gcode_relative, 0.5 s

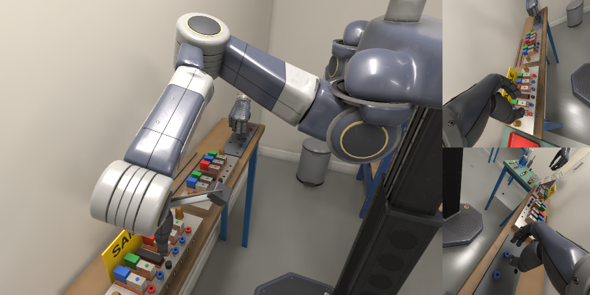R 410 -258 60, 0 1 -100, -9 100 1, 27, tips 15 26 124, 24 68 126, 6 68 125, -10 40 66, -22 39 60. L 368 394 180, 0 0 -100, -57 82 0, 27, tips 15 -26 124, 24 -67 125, 6 -67 125, -10 -40 66, -21 -39 59. Base. Camera 156 661 581, 30 -80 -52, -93 -36 2

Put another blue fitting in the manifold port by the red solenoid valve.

T1 G91 G1 X1.1 Y-8.2 Z-18.4 A0.0 B0.0 C0.0 S26.9
T2 G91 G1 X0.0 Y0.0 Z0.0 A0.0 B0.0 C0.0 S27.1
